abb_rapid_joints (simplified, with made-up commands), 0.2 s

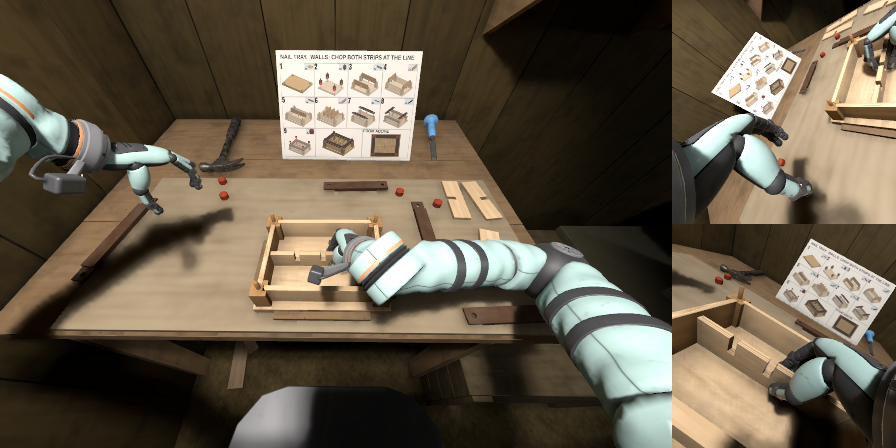R joints 64 34 -61 133 67 -119 140, 399 11 49, 5 33 -94, 100 0 5, 4, tips 13 30 104, 20 46 105, 5 46 105. L joints 39 72 1 123 117 -106 51, 445 282 183, 0 -1 -100, -86 50 0, 60, tips 13 -3 105, 20 -76 105, 6 -76 105. Torso joints 224. Base. Head 1 42. Camera 152 2 463, 63 1 -77, 1 -100 0
T_ROB_R: MoveAbsJ [63.7,34.4,-60.9,133.1,66.7,-118.5,140.1], v10, fine, tool0;
T_ROB_R: g_MoveTo 3.6;
T_ROB_R: Set_thumb [13.1,30.1,104.5];
T_ROB_R: Set_index [20.0,46.3,105.5];
T_ROB_R: Set_middle [5.3,46.3,105.3];
T_ROB_L: MoveAbsJ [39.2,71.9,0.9,123.2,116.5,-106.2,51.0], v10, fine, tool0;
T_ROB_L: g_MoveTo 60.2;
T_ROB_L: Set_thumb [13.0,-3.1,104.6];
T_ROB_L: Set_index [19.6,-76.1,105.3];
T_ROB_L: Set_middle [5.6,-75.7,105.2];
Set_torso [224.3];
Set_base [0.0,0.0,0.0];
Set_head [0.5,42.0];

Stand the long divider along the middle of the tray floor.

T_ROB_R: MoveAbsJ [63.7,34.5,-60.9,133.0,66.7,-118.5,140.0], v10, fine, tool0;
T_ROB_R: g_MoveTo 0.0;
T_ROB_R: Set_thumb [15.0,49.0,97.0];
T_ROB_R: Set_index [17.9,36.9,101.7];
T_ROB_R: Set_middle [4.5,38.0,101.4];
T_ROB_L: MoveAbsJ [39.3,71.9,0.9,123.1,116.6,-106.2,51.0], v10, fine, tool0;
T_ROB_L: g_MoveTo 60.4;
T_ROB_L: Set_thumb [12.9,-3.4,104.6];
T_ROB_L: Set_index [19.5,-76.0,105.4];
T_ROB_L: Set_middle [5.5,-76.7,105.2];
Set_base [0.2,0.0,0.0];
Set_head [0.6,42.0];
